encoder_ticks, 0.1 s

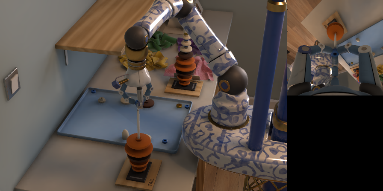R joints 24 44 101 106 -43 86 144, 342 259 318, 0 0 -100, 50 -87 0, 16, tips 0 -16 131, 14 7 131, -14 8 131. Torso joints 519. Base. Camera -99 1492 1184, 27 -80 -54, -95 -32 -1
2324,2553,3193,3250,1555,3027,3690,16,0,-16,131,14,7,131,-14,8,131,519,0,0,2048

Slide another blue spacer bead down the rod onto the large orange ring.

2324,2554,3189,3255,1552,3021,3692,1,0,-11,128,4,2,125,-5,2,125,519,0,0,2048
